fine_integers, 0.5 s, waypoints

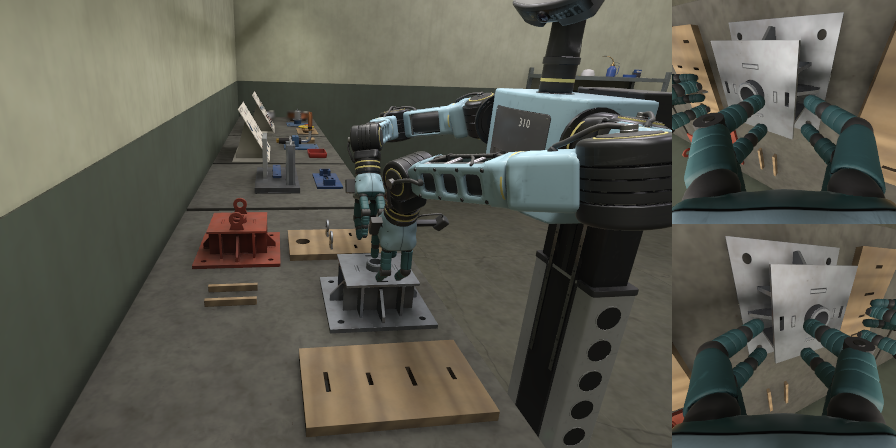R 387 -84 135, 1 44 -90, 1 90 44, 40, tips 19 -28 132, 19 28 131, -19 27 131, -19 -29 132. L 390 80 136, 0 -44 -90, 1 90 -44, 40, tips 19 28 131, 19 -28 131, -19 -27 131, -19 28 132. Base. Camera 607 815 498, -14 -93 -35, -99 14 3
38707,-8404,13546,115,30567,7056,4012,1858,-2847,13155,1857,2785,13094,-1857,2739,13072,-1857,-2857,13154,38954,7999,13578,-173,-30614,7029,3955,1867,2814,13069,1857,-2762,13092,-1857,-2749,13089,-1857,2825,13155,0,0,0

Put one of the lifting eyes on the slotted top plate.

40576,-13575,12618,-7003,29558,4707,3992,1858,-2909,13156,1857,2751,13087,-1857,2749,13065,-1857,-2905,13155,39007,15165,17133,-200,-30580,7007,3950,1867,2819,13065,1857,-2755,13085,-1857,-2759,13082,-1857,2794,13153,7,2,-1
